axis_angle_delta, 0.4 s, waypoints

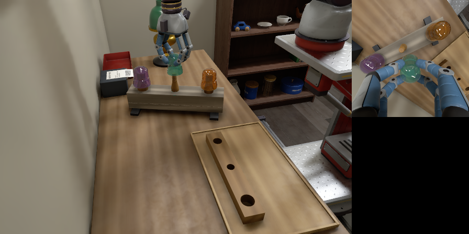R 749 6 226, 0 0 -100, -70 72 0, 21, tips 19 -18 145, 18 19 145, -18 18 145, -18 -18 145. Base. Camera 896 782 566, -15 -79 -59, -98 21 -5

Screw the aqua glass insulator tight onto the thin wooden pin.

position: -0.8 -4.1 -2.2; rotation: -0.01 0.00 1.00 21.6; gripper: 0.7; thumb: -0.1 2.1 -1.1; index: 0.0 -3.4 -1.8; middle: 0.0 -3.1 -1.6; ring: 0.0 3.2 -1.7
base: 0.0 0.0 0.0
